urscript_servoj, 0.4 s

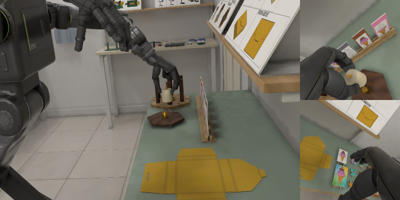R joints 81 77 -46 132 -103 102 -118, 360 -332 1162, 0 0 -100, 97 -26 0, 96, tips 15 -12 123, 21 106 124, 4 106 125, -13 107 122, -28 104 102. L joints 77 44 -94 116 38 -73 80, 467 138 915, 0 0 -100, -100 2 0, 31, tips 15 -22 124, 24 -68 125, 6 -68 126, -10 -43 56, -22 -42 51. Torso joints 335. Camera 522 -1020 1259, -10 95 -31, 99 7 -9
servoj([1.4201, 1.3475, -0.8043, 2.3047, -1.8040, 1.7822, -2.0600]) # right
rq_move(0) # right
set_thumb([0.015, -0.012, 0.123]) # right
set_index([0.021, 0.106, 0.124]) # right
set_middle([0.004, 0.106, 0.125]) # right
set_ring([-0.013, 0.107, 0.122]) # right
set_little([-0.028, 0.104, 0.102]) # right
servoj([1.3451, 0.7711, -1.6366, 2.0204, 0.6685, -1.2700, 1.3945]) # left
rq_move(174) # left
set_thumb([0.015, -0.022, 0.124]) # left
set_index([0.024, -0.068, 0.125]) # left
set_middle([0.006, -0.068, 0.126]) # left
set_ring([-0.010, -0.043, 0.056]) # left
set_little([-0.022, -0.042, 0.051]) # left
set_torso([0.335])

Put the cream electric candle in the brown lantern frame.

servoj([1.4217, 1.3461, -0.8038, 2.3043, -1.8034, 1.7848, -2.0603]) # right
servoj([1.3954, 1.0095, -1.5928, 2.0735, 0.7905, -1.1688, 1.2033]) # left
rq_move(212) # left
set_thumb([0.016, -0.039, 0.120]) # left
set_index([0.023, -0.062, 0.124]) # left
set_middle([0.006, -0.059, 0.123]) # left
set_ring([-0.010, -0.042, 0.056]) # left
set_little([-0.021, -0.041, 0.052]) # left
